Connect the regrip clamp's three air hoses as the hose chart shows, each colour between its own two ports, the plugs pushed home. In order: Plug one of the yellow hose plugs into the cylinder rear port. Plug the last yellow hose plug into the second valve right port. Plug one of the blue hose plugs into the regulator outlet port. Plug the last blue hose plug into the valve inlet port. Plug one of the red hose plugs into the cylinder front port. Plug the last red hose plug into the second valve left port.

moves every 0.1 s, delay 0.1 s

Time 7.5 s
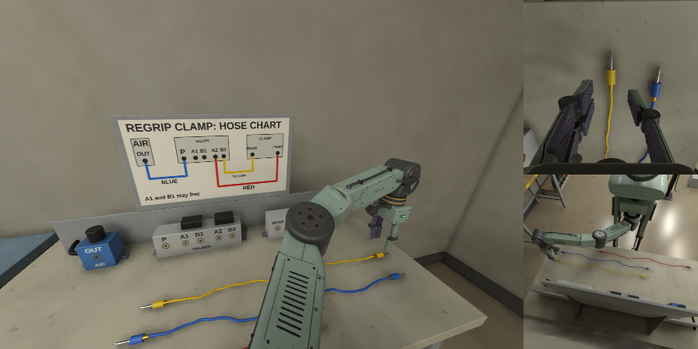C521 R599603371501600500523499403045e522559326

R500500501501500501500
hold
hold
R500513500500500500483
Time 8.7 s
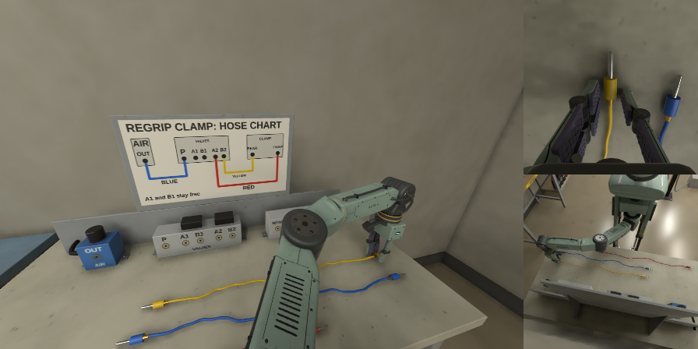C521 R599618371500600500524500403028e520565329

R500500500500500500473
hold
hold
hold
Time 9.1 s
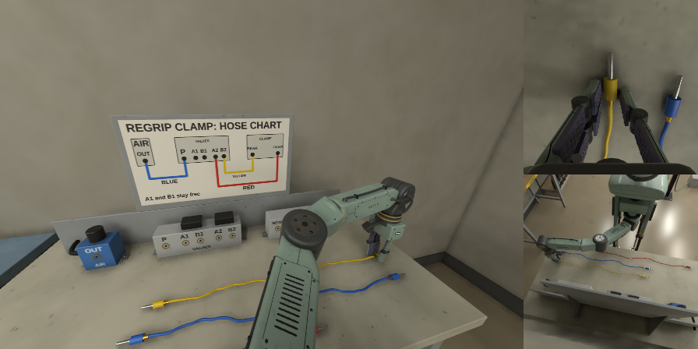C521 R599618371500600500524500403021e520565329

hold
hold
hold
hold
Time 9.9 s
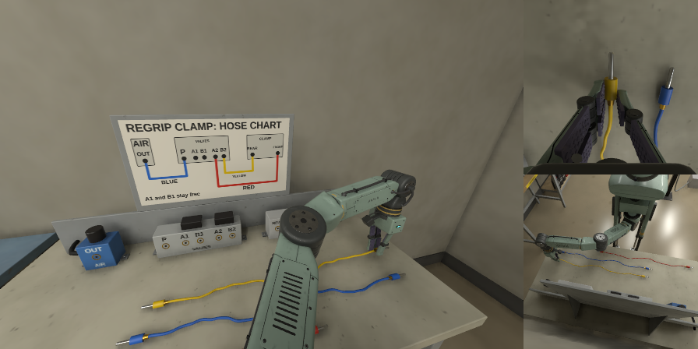C521 R597610371500600500528500404015e519563328

R461470498500472500500e461476500
R452484497499472500500e451483502
R445493498499472500500e445487501
R444498499499472500500e445488497
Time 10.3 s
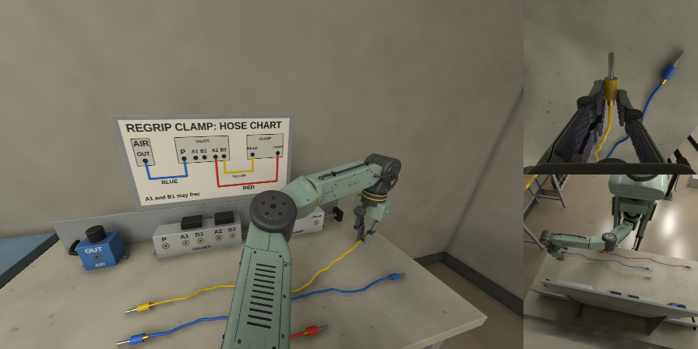C521 R580599370501600501563501422015e503553328

R444501499499472501500e447498497
R445502499499473500500e449505497
R444503499499472500500e449503492
R445501499499472500500e454497487
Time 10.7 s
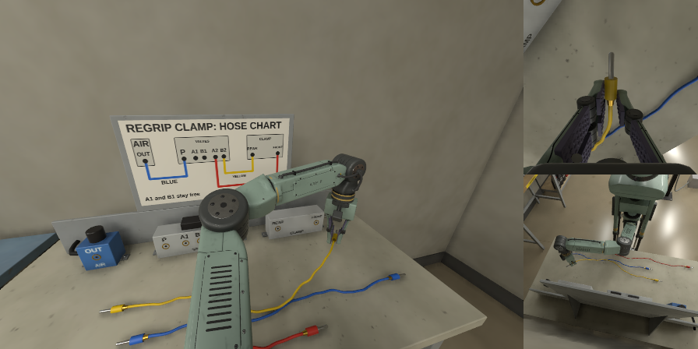C521 R556599369501600501589500454015e479551326

R445500500499472501500e456502487
R446500501499473500500e458508488
R447504504499473500500
R452508507499474500500
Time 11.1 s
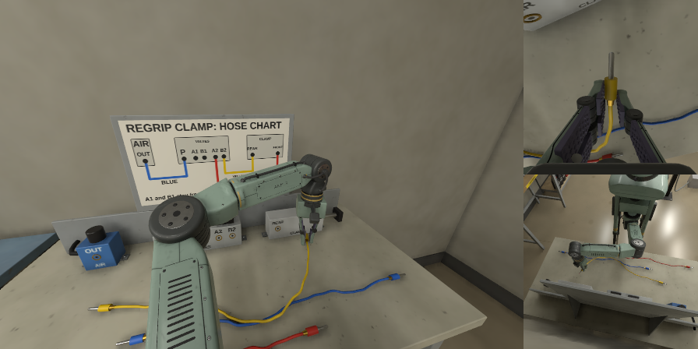C521 R532600369501600501600499494015e460553321

R464513513499478501500
R475518519500483501500
R487518519500491501500e500506502
R493515515e501505502
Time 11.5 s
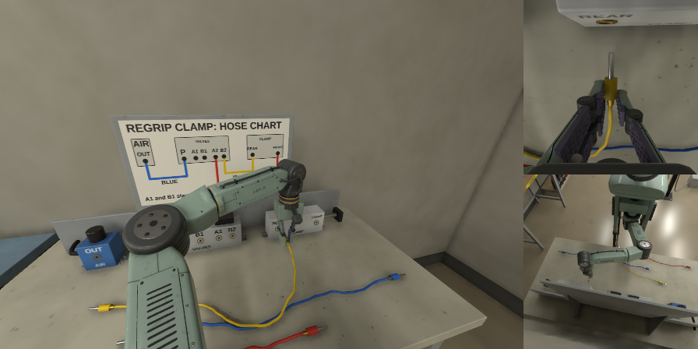C521 R518606375500600500597500523015e450556317

R497508508
hold
hold
hold
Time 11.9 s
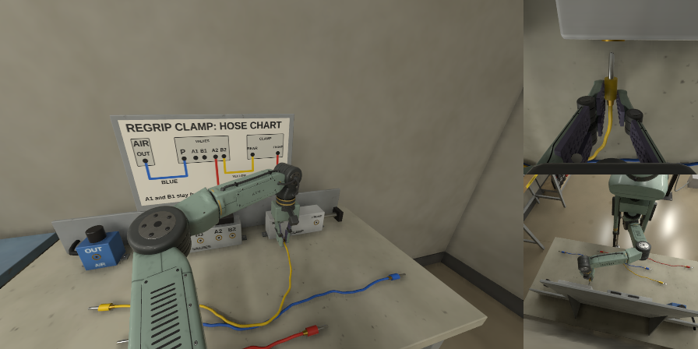C521 R517609378500600500597500524015e451557318

hold
R500499504
R500498508
R499498509
R498499509
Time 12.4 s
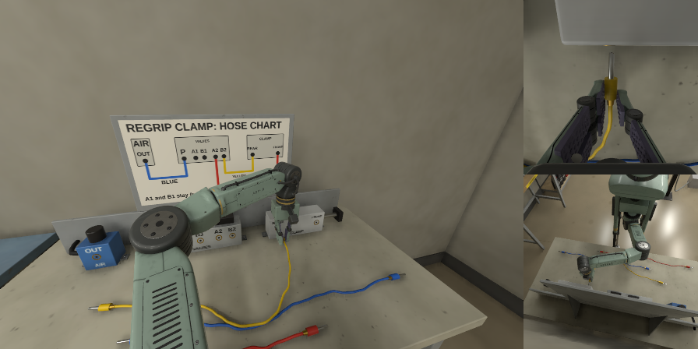C521 R517608380500600500597500524015e451557319

R498499509
R498500510
R498500510
R498500510
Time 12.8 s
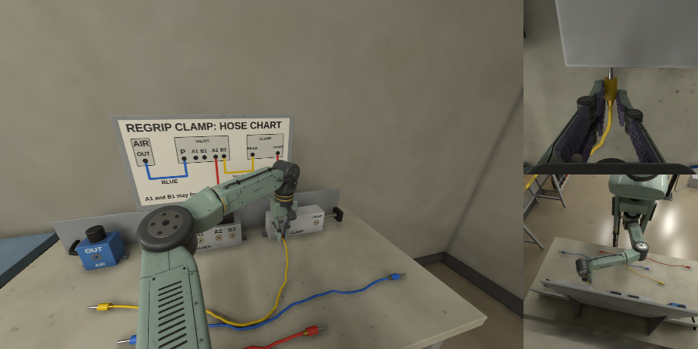C521 R516608384500600500597501524015e453558320

R498500511
R498500511
R497500512
R497500513
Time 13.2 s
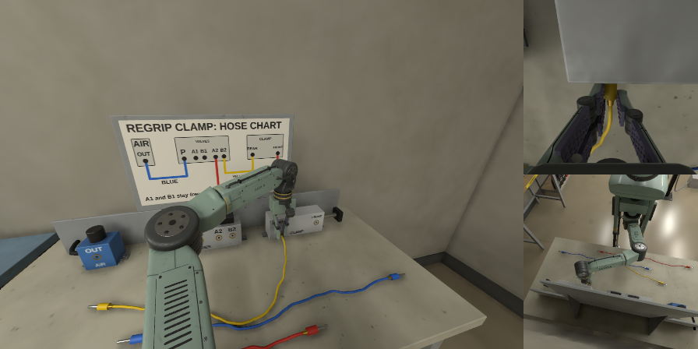C521 R515608387500600498597501524015e455559322

R498500511
R498500509
R498500509
Re501496499
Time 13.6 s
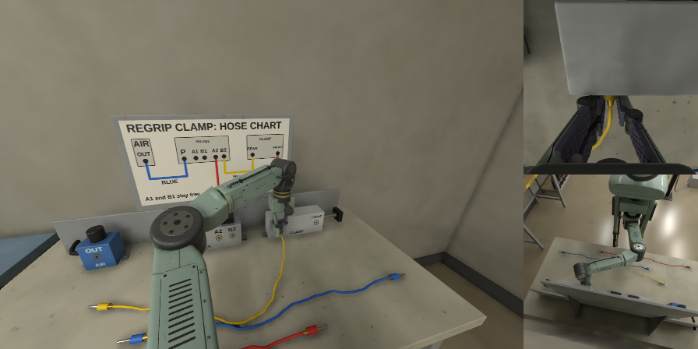C521 R515608389500600498597501524015e457560323

hold
hold
R499500503
R500500499
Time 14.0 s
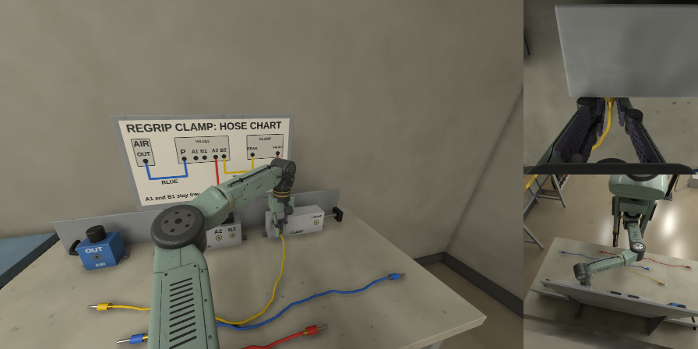C521 R515608389500600498597501524015e457559323

R501500499
R501499499
hold
hold
R500499499500500499514
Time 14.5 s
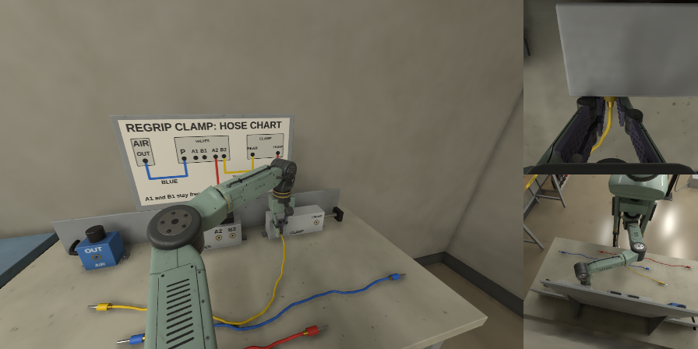C521 R515608389500600500597501524015e456558322

R500499499500500499511
hold
hold
hold
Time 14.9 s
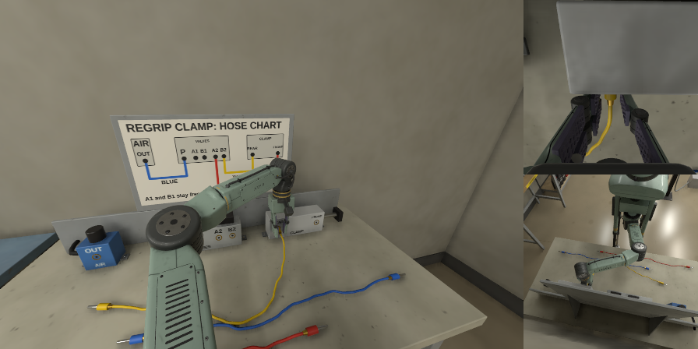C521 R515608389500600500597500524026e456559321

hold
R500492495500500500518
R501478488
R494471475500497500500e486481485
R483476462500491500500e472478474
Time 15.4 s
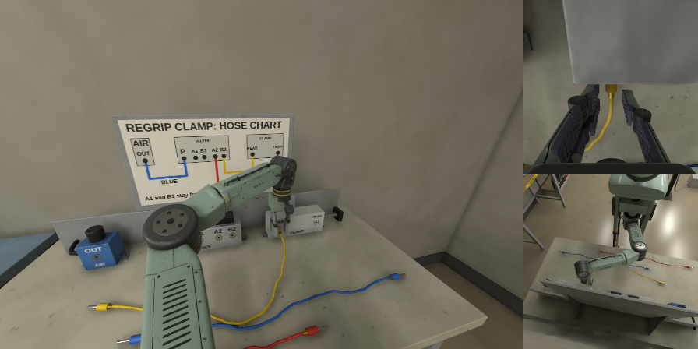C521 R515603386501600500597500524033e455557320

R470485454500485500500e460482465
R460493455500483500500
R451498461499483500500
R445500468498482500500e460497456
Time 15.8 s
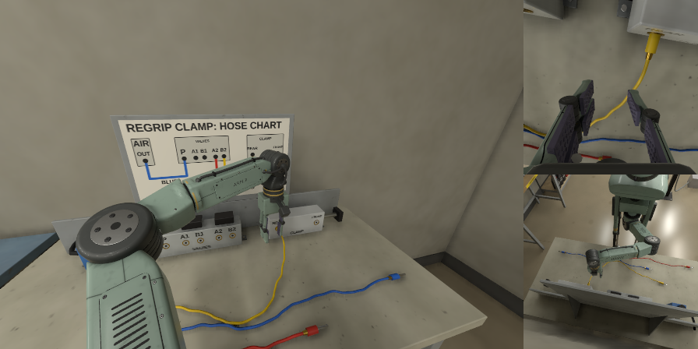C521 R504596369500600501591499541044e439549306

R442500474498482500500e465498456
R441500479499482500500e470500457
R441500480499482500500e473502457
R440500480499482500500e476502456
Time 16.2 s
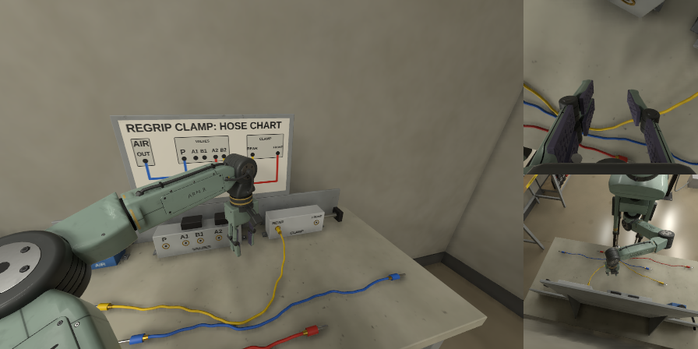C521 R480596357500600501577499563044e424549287

R441499479499482500500e480502456
R441500479499483500500e484502458
R440501479499482501500e486503458
R441500480500482501500e489503461
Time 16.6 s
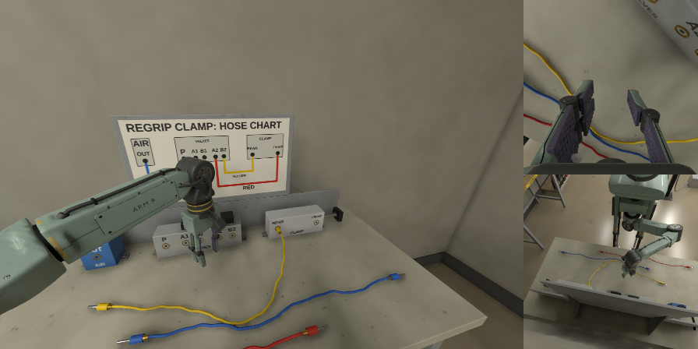C521 R455596348501600500558499581044e415550268

R441500479500482501500e492503463
R441500478500482500500e494503465
R441503478499482500500e495505468
R440506479499483500500e496506472
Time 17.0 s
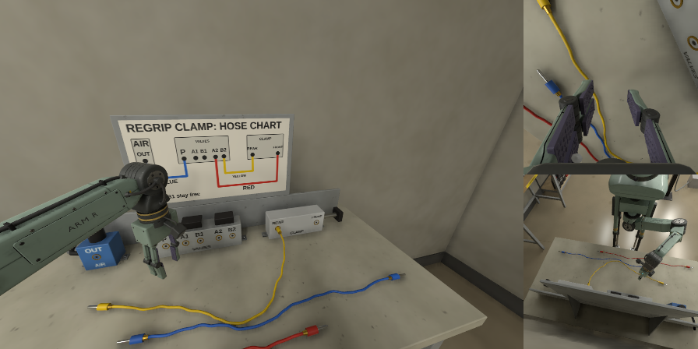C521 R430596339501600501535499594044e411552252

R445510481500484501500e497507477
R448513483500485501500e498507481
R459512486500488501500
R468512489500490501500
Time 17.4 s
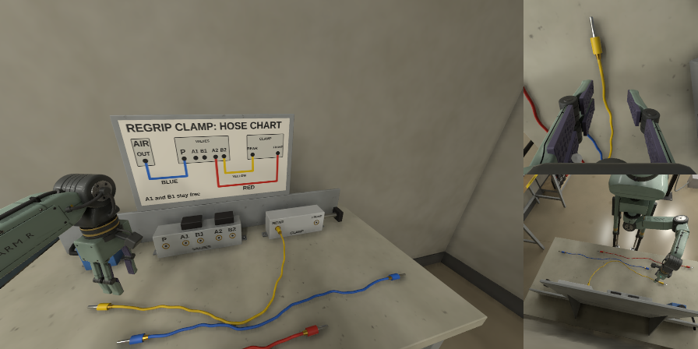C521 R406600330501600500511499599044e410555241

R480508493500493501500
R491504497
hold
hold
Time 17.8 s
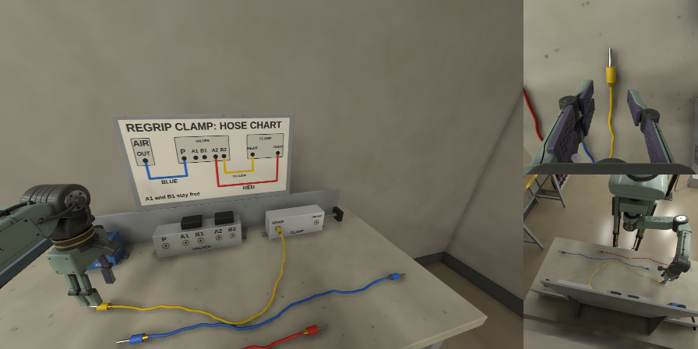C521 R397603327500600500500500600044e409557238

hold
hold
R500512501500499500484
R500524501500497500500
R500528500500497500500e497509498
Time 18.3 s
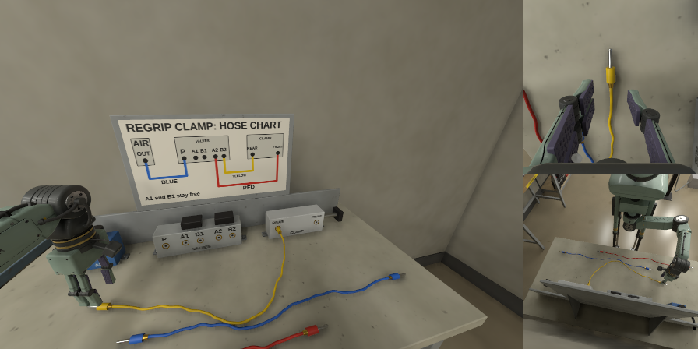C521 R397605327500600500500500600043e409558238

R501525499500498500500
R501520500
R500515501500499500500
R499508501
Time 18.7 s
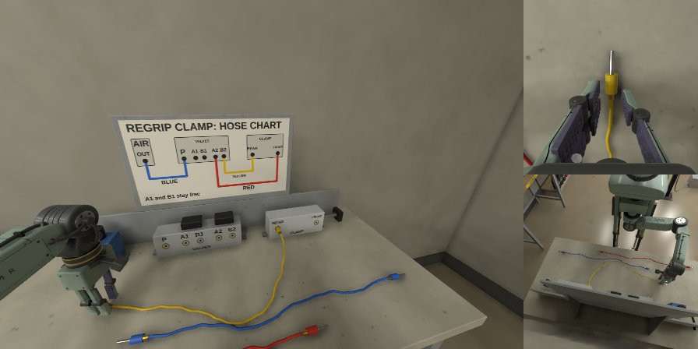C521 R397616327500600500497500600028e407562237

hold
hold
R500500500500500500472
hold
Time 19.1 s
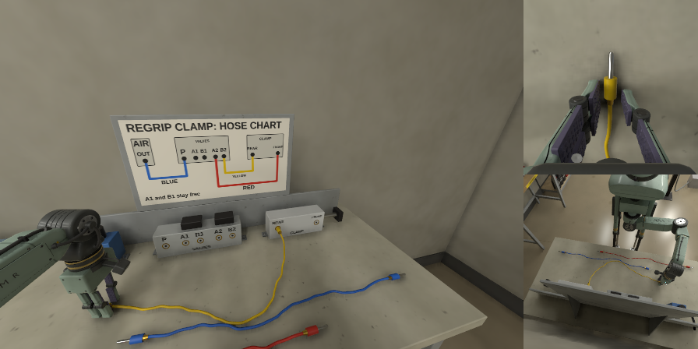C521 R397618327500600500496500600028e407563238

hold
hold
hold
hold
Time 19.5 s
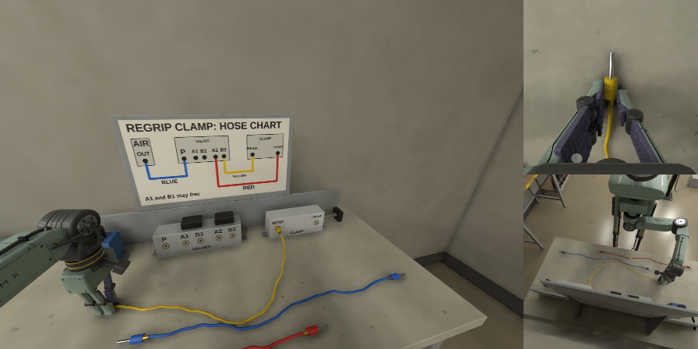C521 R397618327500600500496500600015e407563238

hold
hold
R503484501500501500500
R507468503500503500500e504485504
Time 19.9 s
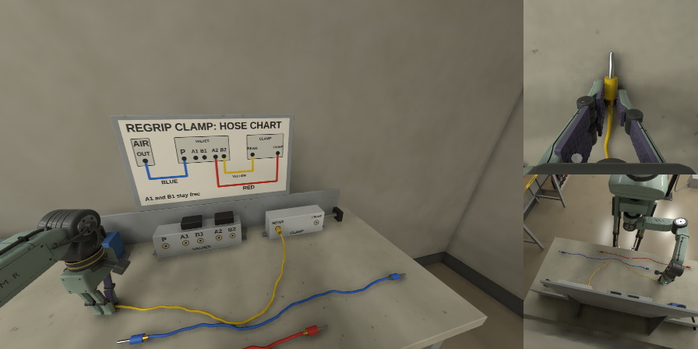C521 R397618327500600500496500600015e407563238

R516458507500511500500e506479508
R526459511500519500500e506481513
R539470516500524500500e504487518
R547486519499524500500e502494522
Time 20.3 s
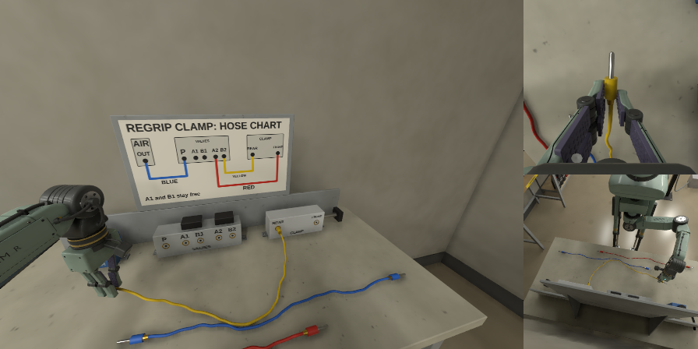C521 R403602330500600501512499599015e409556241

R554495521499525499500e501498526
R556500521500525499500e502499528
R556501521500525499500
R554501521500524500500
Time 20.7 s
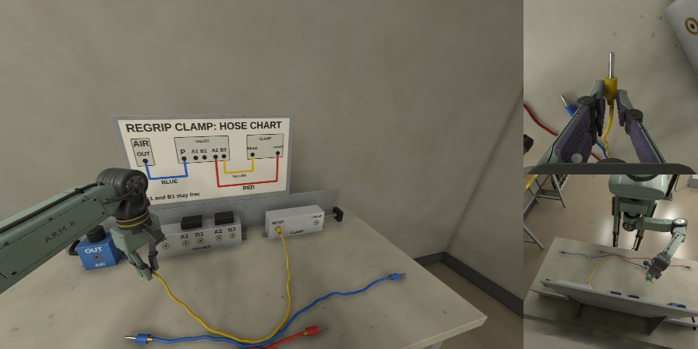C521 R425599339500600500547500588015e410554251

R554501521500524499500e506501535
R554501521500524499500e509499537
R554500520501524500500e511500538
R553499521501525500500e514501540
